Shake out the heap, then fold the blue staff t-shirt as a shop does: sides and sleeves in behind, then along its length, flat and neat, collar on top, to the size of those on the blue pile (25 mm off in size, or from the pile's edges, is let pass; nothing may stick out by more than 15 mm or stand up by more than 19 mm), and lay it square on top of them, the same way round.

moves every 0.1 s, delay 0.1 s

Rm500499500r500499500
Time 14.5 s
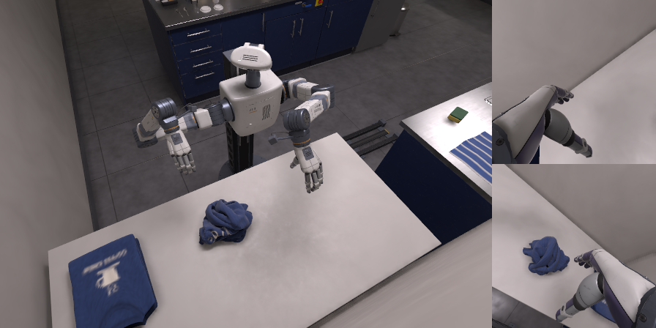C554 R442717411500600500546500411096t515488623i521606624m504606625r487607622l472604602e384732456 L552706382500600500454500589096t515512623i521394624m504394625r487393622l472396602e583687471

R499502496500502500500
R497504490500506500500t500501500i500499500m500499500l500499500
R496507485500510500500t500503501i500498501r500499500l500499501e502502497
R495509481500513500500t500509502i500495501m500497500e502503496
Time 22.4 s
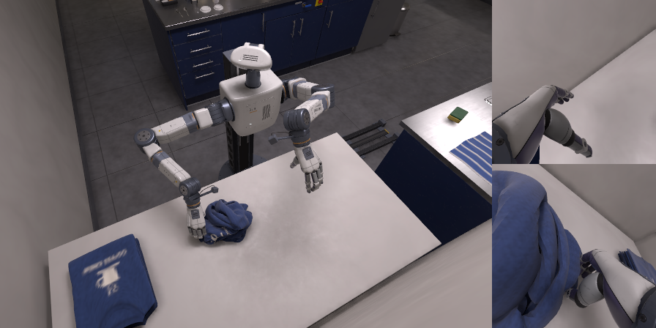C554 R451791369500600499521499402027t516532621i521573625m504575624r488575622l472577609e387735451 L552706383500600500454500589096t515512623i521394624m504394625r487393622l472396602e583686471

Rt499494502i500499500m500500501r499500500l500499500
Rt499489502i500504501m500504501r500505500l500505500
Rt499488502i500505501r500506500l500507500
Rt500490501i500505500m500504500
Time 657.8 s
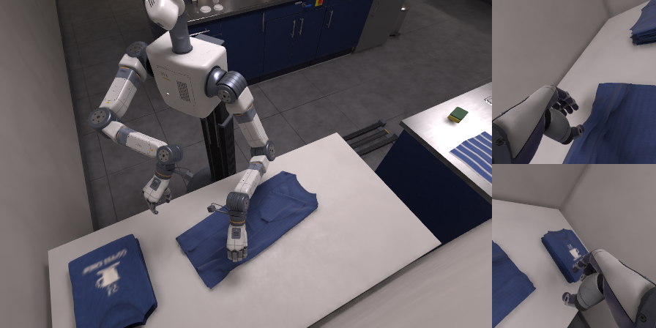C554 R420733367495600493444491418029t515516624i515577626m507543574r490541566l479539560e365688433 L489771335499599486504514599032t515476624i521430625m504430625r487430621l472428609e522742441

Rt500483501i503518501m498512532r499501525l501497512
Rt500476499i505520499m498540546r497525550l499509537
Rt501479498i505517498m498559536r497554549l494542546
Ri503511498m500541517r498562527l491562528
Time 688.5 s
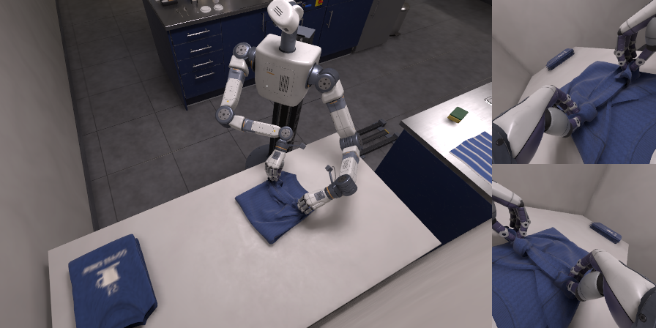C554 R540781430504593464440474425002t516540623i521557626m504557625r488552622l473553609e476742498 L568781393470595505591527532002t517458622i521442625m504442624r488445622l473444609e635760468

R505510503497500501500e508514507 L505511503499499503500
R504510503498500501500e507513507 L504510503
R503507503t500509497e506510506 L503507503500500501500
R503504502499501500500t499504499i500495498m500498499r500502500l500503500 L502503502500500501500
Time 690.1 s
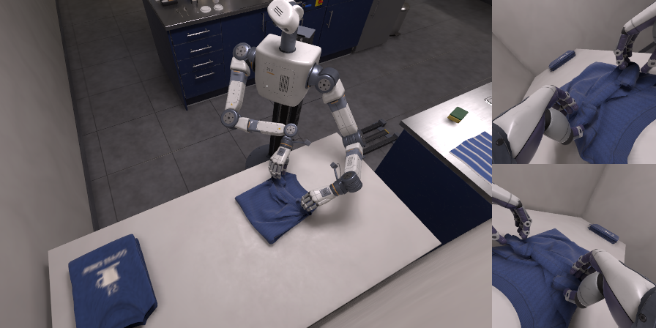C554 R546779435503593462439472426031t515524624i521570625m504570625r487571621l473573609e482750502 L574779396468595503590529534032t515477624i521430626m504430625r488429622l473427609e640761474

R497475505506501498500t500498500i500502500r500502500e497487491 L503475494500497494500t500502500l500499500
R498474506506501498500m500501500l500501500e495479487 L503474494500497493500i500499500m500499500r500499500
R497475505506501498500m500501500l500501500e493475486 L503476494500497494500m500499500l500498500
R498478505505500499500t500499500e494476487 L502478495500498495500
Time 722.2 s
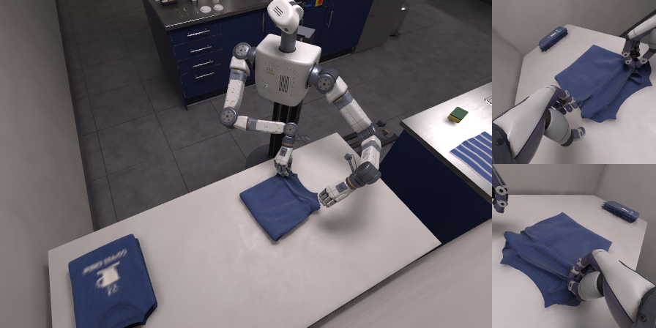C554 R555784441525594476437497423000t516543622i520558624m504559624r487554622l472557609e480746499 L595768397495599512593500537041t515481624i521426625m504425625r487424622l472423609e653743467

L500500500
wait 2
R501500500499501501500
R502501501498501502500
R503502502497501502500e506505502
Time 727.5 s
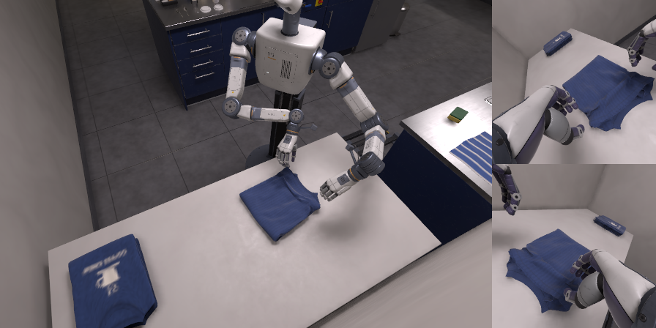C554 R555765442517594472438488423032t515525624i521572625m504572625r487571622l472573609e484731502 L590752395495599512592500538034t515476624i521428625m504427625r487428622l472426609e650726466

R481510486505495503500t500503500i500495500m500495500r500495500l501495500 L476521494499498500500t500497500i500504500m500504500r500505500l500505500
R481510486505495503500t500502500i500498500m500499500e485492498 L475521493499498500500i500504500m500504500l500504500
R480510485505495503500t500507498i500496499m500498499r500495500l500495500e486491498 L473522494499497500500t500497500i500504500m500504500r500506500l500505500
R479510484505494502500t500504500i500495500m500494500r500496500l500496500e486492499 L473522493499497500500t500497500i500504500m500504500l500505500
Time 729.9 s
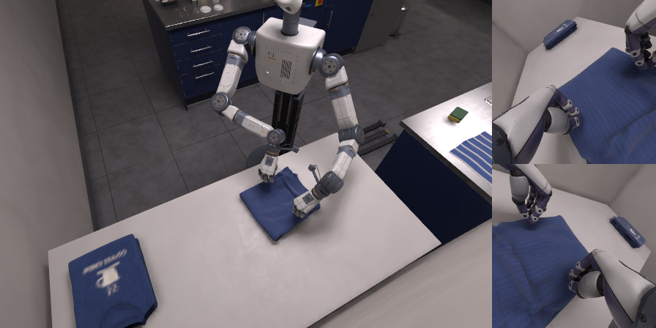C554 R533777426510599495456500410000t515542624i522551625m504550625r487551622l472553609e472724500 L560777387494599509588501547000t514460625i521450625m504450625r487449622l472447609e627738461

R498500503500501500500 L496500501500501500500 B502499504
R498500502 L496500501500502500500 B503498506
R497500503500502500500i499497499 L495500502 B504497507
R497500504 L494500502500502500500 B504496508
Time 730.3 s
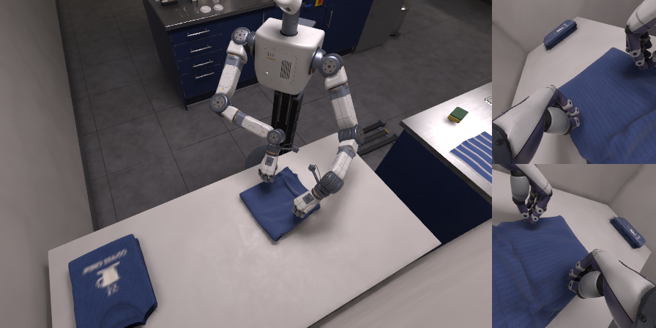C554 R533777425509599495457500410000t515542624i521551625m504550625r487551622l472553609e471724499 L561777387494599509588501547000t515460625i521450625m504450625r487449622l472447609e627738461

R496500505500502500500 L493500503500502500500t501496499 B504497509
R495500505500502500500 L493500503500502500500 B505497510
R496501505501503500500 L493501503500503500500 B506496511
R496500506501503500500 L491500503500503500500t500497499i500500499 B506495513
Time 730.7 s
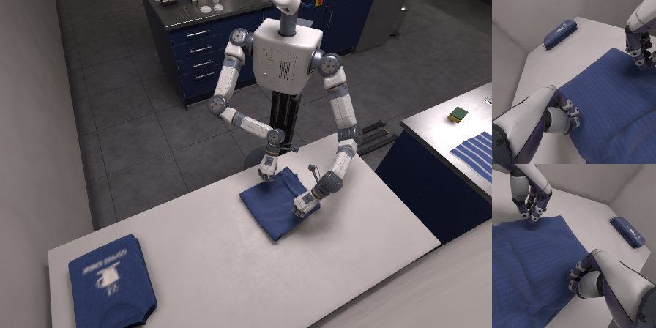C554 R532777426509599495456500410000t515542624i521552626m504550625r487551622l472553609e469724497 L560777387494599509588501547000t515460625i521450625m504450625r487449622l472447609e626738462

R495500506500503500500t500503499 L490500503500503500500 B506494514
R493500507500503500500i500497499 L489500504500503500500 B507494514
R494500507500503500500 L489500504500503500500 B508494515
R494500507500504500500 L489500503500504500500t501497499 B508493517
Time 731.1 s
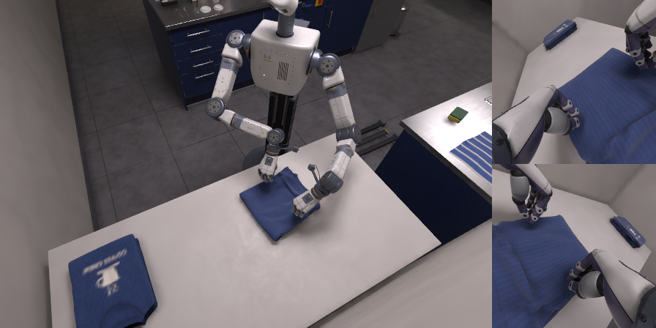C554 R532777426510599496456500410000t515542624i521552626m504550625r487551622l472553609e466725493 L560777387494599509588501547000t514460625i521451625m504450625r487449622l472447609e624739462

R494500507500504500500 L489500503500504500500 B508493518
R493500508500504500500 L488500504500504500500 B509493518
R493500508500504501500e495500501 L487500505501504500500t501496499 B509492518
R493500508500505500500e495500501 L486500504501505500500 B509491520
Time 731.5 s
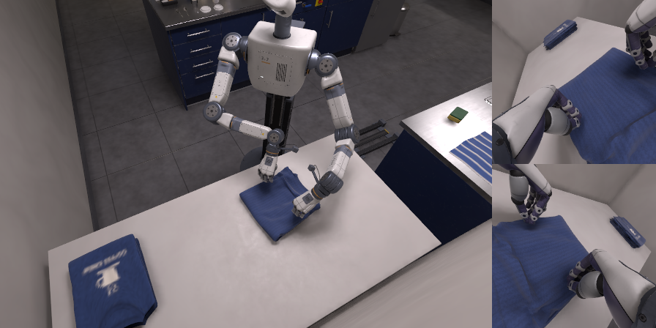C554 R532777426510599496456500410000t515542624i521552626m504550625r487551622l472553609e464727488 L560777387494599509588501547000t514461625i521451625m504450625r487449622l472447609e622739463

R492500508500505500500t501504499 L486500504500505500500 B509491521
R493500508500505500500i500496499 L486500503500505500500 B510491521
R493500508500504500500 L486500504500505500500 B510490521
R493501508501505500500 L485500503500505500500 B509490522
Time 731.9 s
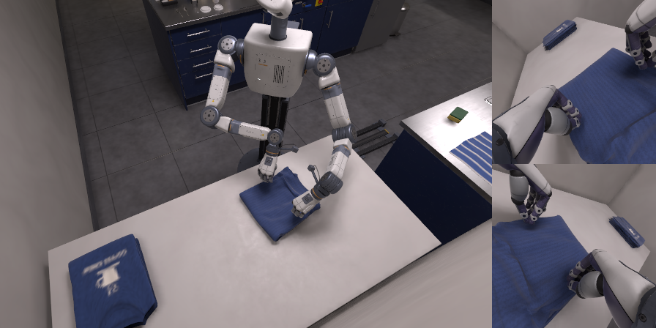C554 R532777425509599495456500410000t515542624i521552626m504550625r487551622l472553609e461727481 L559777387495599509589501546000t514461625i521451625m504450625r487449622l472447609e620739464

R491500509501505500500 L484500504500505500500 B509490523
R492500508500505500500 L485500503500505500500 B509489523
R492500508500505500500i499497499 L485500503500505500500 B510489524
R492500507500505500500 L484500502500505500500 B509489524
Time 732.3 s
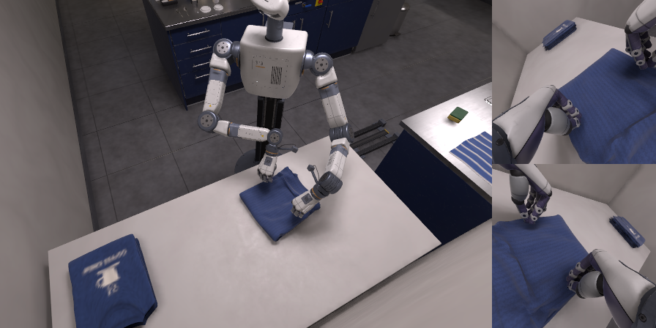C554 R532777426510599496456500410000t515542624i522551626m504550625r487551622l472553609e458729475 L559777387495599509589500546000t514461625i521451625m504450625r487449622l472447609e616739465

R492501506500506500500 L484500502500505500500 B508488524
R492500508500506500500 L484499503500506500500i500498500 B509488525
R492500508500506500500 L484500503500506500500t500497498 B509488525
R492500506500505501500t500503499i500497499 L484501501500506500500 B509488525
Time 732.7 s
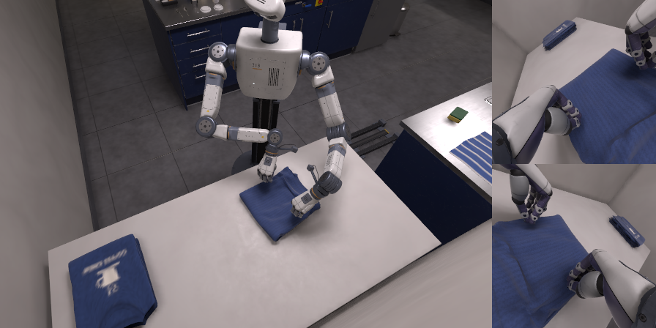C554 R531777426510599495455500410000t515542624i521552626m504550625r487551622l472553609e456730468 L559777387495599509589500546000t514461625i521451625m504450625r487449622l472447609e613739466

R492500505500505500500 L484500500500505500500t501496498i500499500 B508488524
R492500505500506500500 L484500500500505500500t501495499m500501499 B507488525
R492500506500506500500t501504499e497501501 L484500502500505500500 B508488525
R492500506500505500500 L484500501500506500500 B507488524
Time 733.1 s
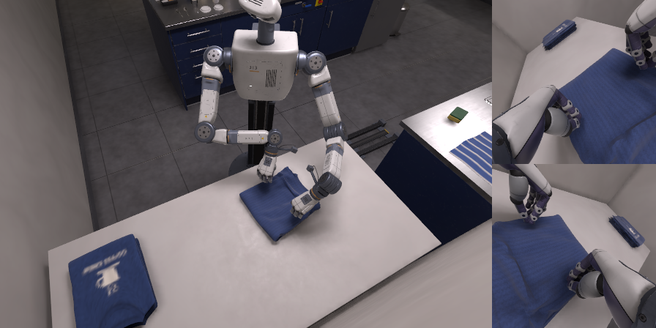C554 R531777425510599495455500411000t515541624i521552626m504550625r487551622l472553609e455732461 L558777386495599509589500547000t514461624i521451625m504451625r487449622l472447609e609739467

R492500504500505500500 L485500499500506500500 B507488524
R491500505500505500500 L484500499500505500500 B507489524
R493500504500505500500 L485500499500505500500 B506488523
R493500504500505501500 L485500500500505500500 B505488523
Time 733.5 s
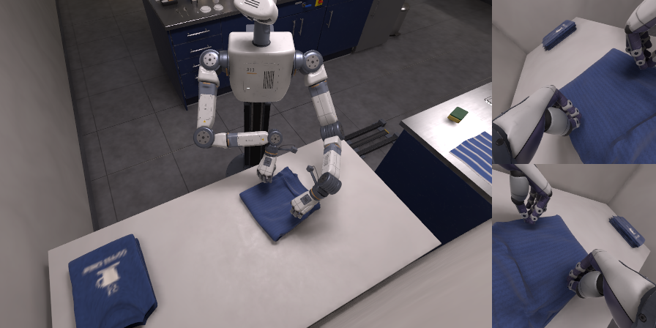C554 R531777425510599495456500410000t515542624i521552626m504550625r487551622l472553609e454733454 L558777386495599509589500546000t514461624i521451625m504451625r487449622l472447609e605738467

R493500504500505500500 L485499499500505500500i501499500 B505489523
R492500503500505500500 L485500499500505500500 B505489522
R493500502501505500500 L487500498500505500500 B505489521
R493500502501505500500 L486500498500505500500 B505490521
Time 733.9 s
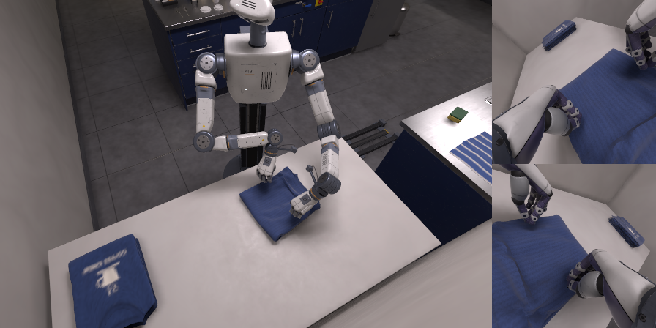C554 R530777425509599495455500411000t515542624i521552626m504550625r487551622l472553609e454734449 L558777386495599509589500546000t514460624i522452625m504451625r487449622l472447609e602738468

R493500502500505500500 L486500497500505500500 B503491520
R493500502500504500500 L488500498500504500500i500498500 B503491520
R493500503500504500500 L488499499500504500500t501496498 B504491519
R494500501500504500500 L489500498500504500500 B503491518
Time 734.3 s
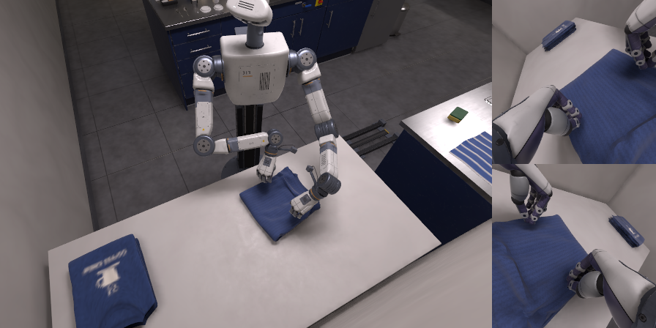C554 R530777425510599496455500411000t515542624i521552626m504550625r487551622l472553609e455735444 L558777386495599509589500546000t514460624i522452625m504451625r487449622l472447609e598736469

R494501501500504500500 L488501497500504500500 B502492517
R494500501500504501500 L489500497500503500500 B502492515
R495500502500503501500 L490500498500503500500 B502493514
R496500501500503500500 L491500498500503500500t500496499 B502494514
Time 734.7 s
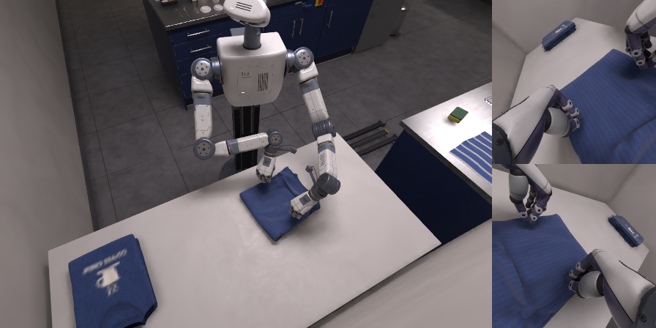C554 R530777425509600496455500411000t515542624i521552626m504550625r487551622l472553609e455736440 L557777386495599509589500546000t514461624i521452625m504451625r487449622l472447609e595736469

R496500500500503500500e498498499 L491500498500503500500 B502494513
R496500500500503500500e498497498 L492500498500503500500 B501494512
R496500500500502500500e498496497 L493500498 B501495511
R496500501500502500500e499495495 L493500499500502500500 B502496510
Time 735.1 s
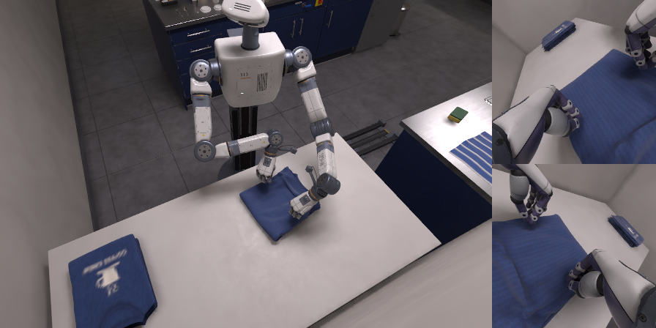C554 R530777425509599496455500411000t515542624i521552626m504550625r487551622l472553609e455736437 L557777386495599509589500545000t514461624i521452625m504451625r487449622l472447609e593734469

R498499499500502500500e499493494 L495500498500502500500t501496499 B501496508
R498500499e499494495 L496500497 B500497507
R497500500500501500500e499495496 L496499499500501500500 B500497506
R498500501500501500500e500496497 L496500500500501500500 B501498505
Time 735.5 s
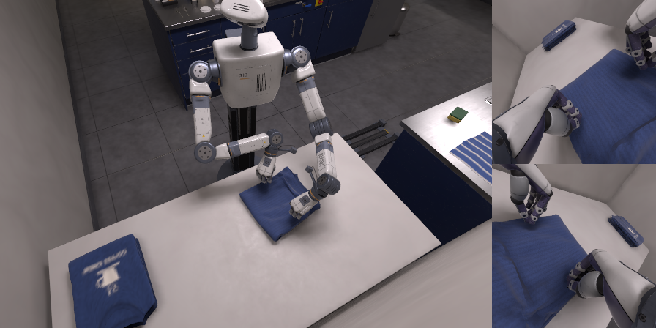C554 R530777425509599496455500411000t515542624i521552626m504550625r487551622l472553609e456733433 L557777385495599509589500546000t514461624i521452625m504451625r487449622l472447609e591734469

Re500497498 L497500500500501500500
R500500499 B500499502
hold
hold
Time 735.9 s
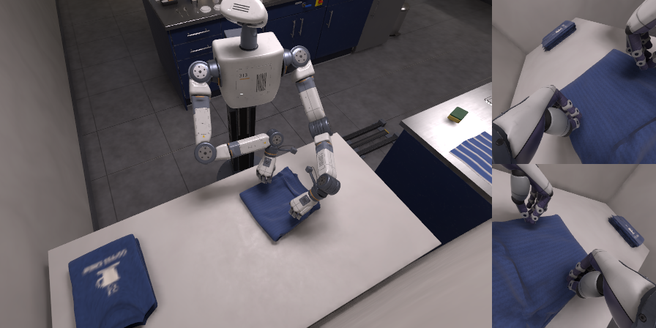C554 R530777424509599496455500411000t515542624i521552626m504550625r487551622l472553609e456732431 L557777385495599509589500546000t514461624i521452625m504451625r487449622l472447609e590733469

hold
hold
hold
L500500500
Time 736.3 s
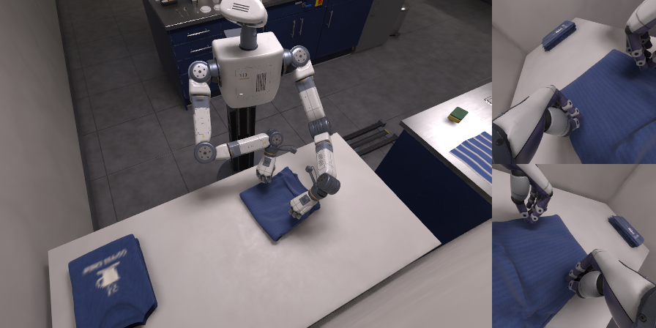C554 R530777425509599496455500411000t515542624i521552626m504550625r487551622l472553609e456732431 L557777385495599509589500546000t514461624i521452625m504451625r487449622l472447609e590733469

hold
hold
hold
hold
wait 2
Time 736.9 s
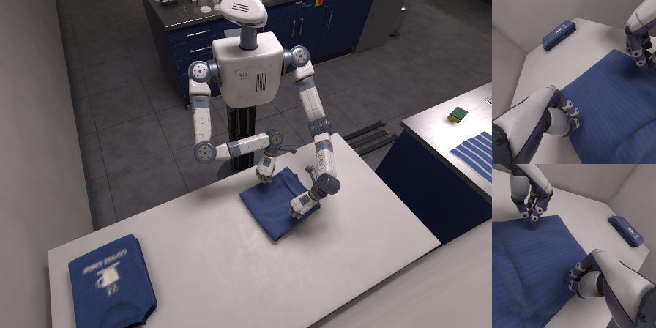C554 R530777425509599496455500411000t515542624i521552626m504550625r487551622l472553609e456732431 L557777385495599509589500546000t514461624i521451625m504451625r487449622l472447609e590733469

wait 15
R501504500 L501504500
R502507500 L502508501
R502511501 L504511502
R503513501500499500500 L504512501500499500500
R503514501 L505514501
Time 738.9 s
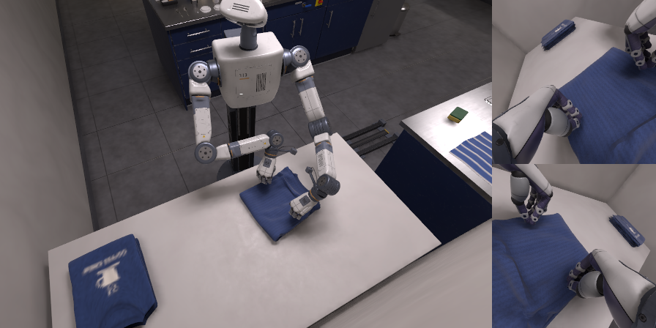C554 R530780425509599496455500411000t515542624i521552626m504550625r487551622l472553609e457733432 L558780386495599509589500546000t514461624i522451625m504451625r487449622l472447609e590734470

R504514501 L505515502
R503514501 L505515502
R503514501 L504514501i500499500
R503512501 L503512501500499500500i500500499m500502500r500502500l500501500
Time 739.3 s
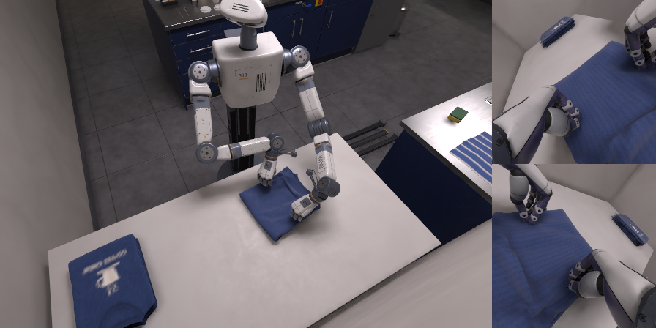C554 R532785425509599496456500410000t515542624i521552626m504550625r487551622l472553609e458735434 L560785386495599509589500546000t514461624i522451625m504451625r487449622l472447609e590735471

R503509501500499500500t501509497i499493498m500497499r500496500l500496500 L503509501t501490497i500504498m500503499r500504500l500504500
R501506500t502514494i499490496m501496498 L502506501t502485495i499507497m500504499
hold
Rt502513495 Lt503485495
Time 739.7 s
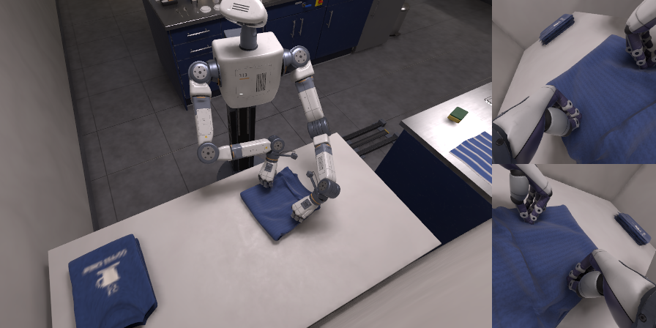C554 R533789425509600496456500410000t515543624i521551626m504549625r487548622l472550609e458736435 L561789387495599509588500547000t513460624i522453624m504452625r487452622l472450610e590736471

Lm501503498
L500500500i499506497
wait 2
R501501500 L500501500
L500502500
R500502500 L500503500
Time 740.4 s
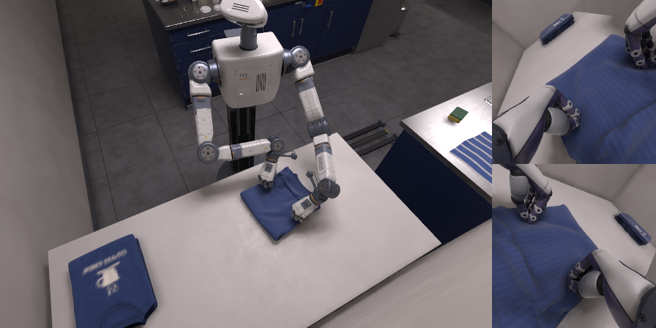C554 R533790425509599496456500410000t515543624i522551626m505549625r487547622l472549609e458736435 L561789387495599509588500547000t513459624i522454624m504452625r487453622l472451609e590736471

R500502500
R500503500 L500502501
L500503501
R500502500
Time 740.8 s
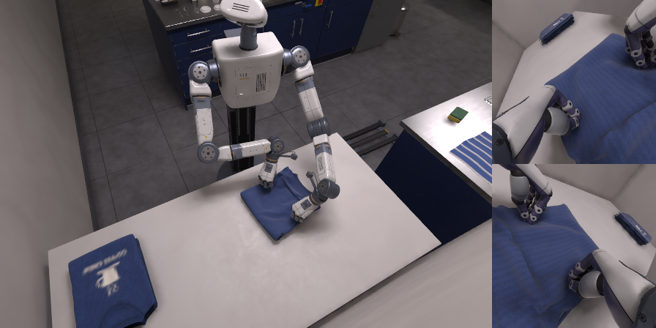C554 R533790425509599496456500410000t515544624i522551626m505549625r487547622l472549609e458737435 L561790387495599509588500547000t513459624i522454624m504452625r487453622l472451609e589736471

R500502500 L500503500
R500503500
hold
R501502500 L500502500
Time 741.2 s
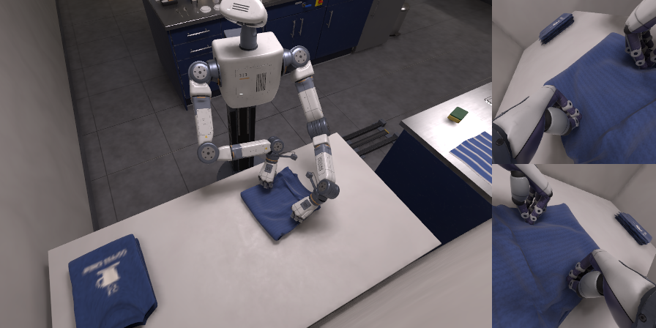C554 R533791425509599496456500410000t515544623i522551626m505549625r487547622l472549609e458737435 L561791387495599509588500547000t513458624i522454624m504452625r487453622l472451609e589736471

hold
hold
R500502500
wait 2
L501502501
R499501499500499500500 L501503501500499500500
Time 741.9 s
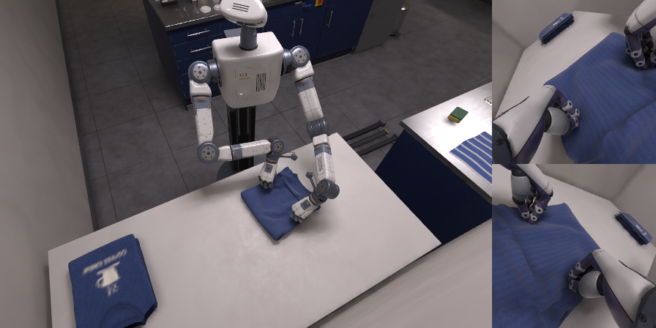C554 R533791425509599496456500410000t514544623i522551626m505548625r487547622l472549609e458737436 L560791387495599509588500547000t512458624i522454624m504452625r487453622l472451609e589736471

R498502499500498500500 L502503502500497500500
R497502499500497500500 L503502503500496500500
R496502499500496500500 L503502505501496500500
R496502499500495500500 L503503505501495500500
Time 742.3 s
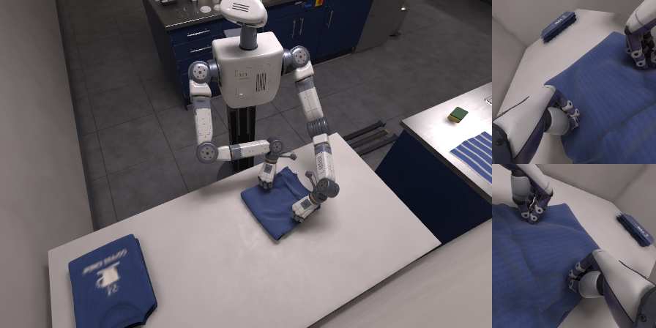C554 R532791425509599496459500409000t515544623i522551626m505548624r488547622l472549609e457737435 L561791388495599508586500550000t512458624i521454624m504452625r487453622l472451609e590737473

R495502499500494500500 L503502505501494500500
R494502498500493500500 L504502506500493500500
R494502498500493500500 L504503507500493500500
R494502498500493500500 L504503507500493500500
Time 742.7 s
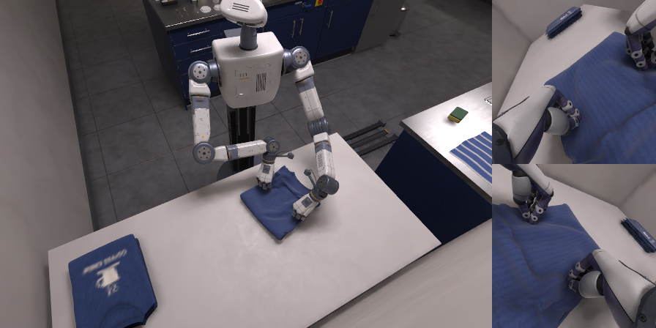C554 R530791425510599497467500405000t515544623i522551626m505548624r488546621l472549609e454736434 L562791390494599508582500557000t512458624i521454624m504452625r487453622l472451609e592740477

R493502497500493500500 L504503507501493500500
R493502497500492500500 L504503508501492500500
R493503497500492500500 L504503509501491500500
R493503497500491501500 L504502509500491500500
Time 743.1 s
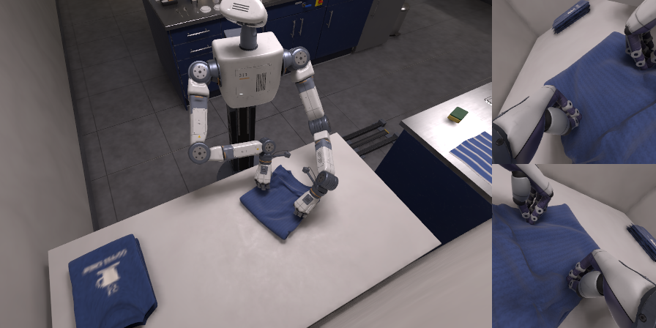C554 R528791424510599498477500403000t515544623i522551626m505548624r488546621l472549609e449734432 L563791392493599508576500565000t512458624i521454624m504452625r487453622l472451609e594743482

R493502497500491501500 L504502509500491500500
R493502496500491500500 L504503509501491500500
R493503496500492500500 L504503509501492500500
R494503496500492500500 L503503509500492500500
